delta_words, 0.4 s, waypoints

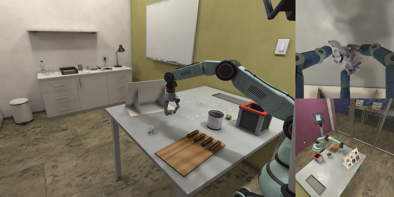R 156 497 1044, 0 100 0, -100 0 8, 54, tips 0 -33 146, 32 18 147, -29 18 146. Base. Camera 594, 0 36 93, 100 -1 0

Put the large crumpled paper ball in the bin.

R right 84 up 67 near 8 cw 1 close 15t500502500i495497499m503499499 B500500500
